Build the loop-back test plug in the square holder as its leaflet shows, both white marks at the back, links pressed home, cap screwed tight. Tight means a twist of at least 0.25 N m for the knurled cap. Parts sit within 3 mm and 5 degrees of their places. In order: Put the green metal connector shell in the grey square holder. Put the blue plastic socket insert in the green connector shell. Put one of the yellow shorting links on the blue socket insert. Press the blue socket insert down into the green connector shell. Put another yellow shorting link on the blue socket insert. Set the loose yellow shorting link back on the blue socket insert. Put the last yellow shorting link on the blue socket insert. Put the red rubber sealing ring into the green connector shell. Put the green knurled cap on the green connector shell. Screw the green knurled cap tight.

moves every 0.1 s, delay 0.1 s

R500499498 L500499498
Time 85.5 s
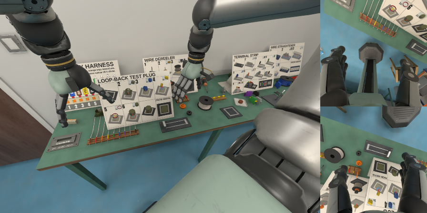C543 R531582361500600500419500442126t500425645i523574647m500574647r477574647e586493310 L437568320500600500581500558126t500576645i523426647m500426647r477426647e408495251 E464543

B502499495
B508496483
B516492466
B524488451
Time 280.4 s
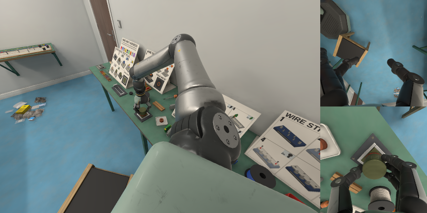C543 R466652401500600500400500509048t500468645i523527646m500534647r477525646e519536369 L329607192502600503404503473066t500542641i523398629m500458643r477398629e388524151 E437543

R500499499500535500500t500513497i500495499r500499500e496500500
R500499499501532500500i500496499e497501500
R500499500501521500500i500497499e496500500
R500499499500508500500r500497499
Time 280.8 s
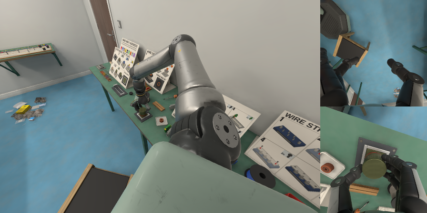C543 R466652400500600500416500554048t500468645i523526646m500534647r477524646e519537369 L329607192502600503404503473066t500542641i523398629m500458643r477398629e388524151 E437543

hold
hold
R501499500500507500500t500519495i500494499m500484497r500495499
R501499500500514500500t500521494m500483496r500494498
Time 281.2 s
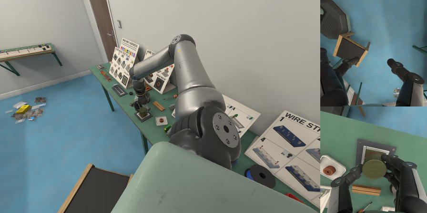C543 R466652400500600500418500557048t500468645i523526645m500534647r477524646e519537369 L329607192502600503404503473066t500542641i523398629m500458643r477398629e388524151 E437543

R500500500500517500500i500493498r500493498e496500500
R501500500500516500500i500494499m500483496e494496499
R501499500500511500500e495497499
Rt500520495i500496500e497499500
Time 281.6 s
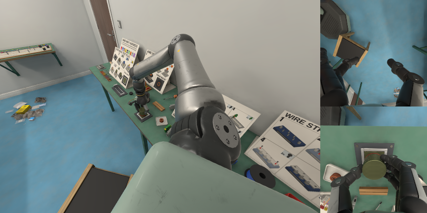C543 R466652400500600500432501573047t500468645i523524645m500533647r477524645e519536369 L329607192502600503404503473066t500542641i523398629m500458643r477398629e388524151 E437543

hold
hold
Rt500515496i500498499m500488498r500495499
Rt500505499i500499500m500496500r500498500
Rt500499500i500501500m500501500r500501500
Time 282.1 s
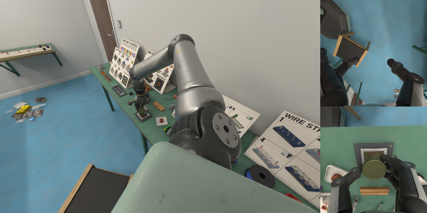C543 R466653400500600500433501574048t500468645i523524646m500533647r477524646e519536369 L329607192502600503404503473066t500542641i523398629m500458643r477398629e388525151 E437543

hold
Ri500501500m500501500r500501500
Rt500500499i500501500m500501500r500501500
Rt500498500i500503500m500503500r500503500
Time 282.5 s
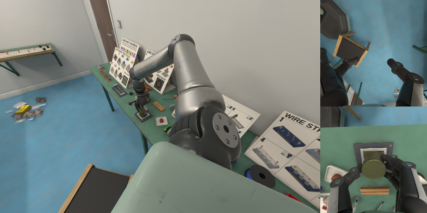C543 R466653400500600500434501575052t500466645i523525646m500535647r477526646e519537369 L329607192502600503404503473066t500542641i523398629m500458643r477398629e388525151 E437543

Rt500494500i500510500m500506500r500509500
Rt500489500i500517500m500509500r500514501
Rt500488500i500518500m500510500r500515501
Rt500493500i500511500m500507499
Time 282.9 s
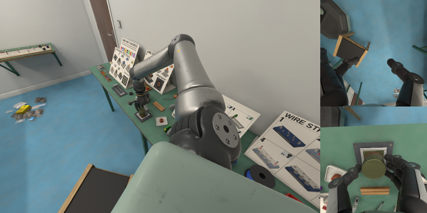C543 R466653400500600500434501575065t500459645i523537646m500541647r477535646e519537369 L329607192502600503404503473066t500542641i523398629m500458643r477398629e388524150 E437543

Ri500504500m500503499r500506500
Rm500499500
Rm500498500
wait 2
R500490499
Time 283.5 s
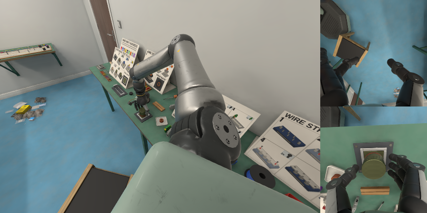C543 R466653400500600500434501575072t500455645i523544646m500545647r477543647e519537369 L329607192502600503404503473066t500542641i523398629m500458643r477398629e388525150 E437543

R500480499
R501469499
R501462499
R501458499
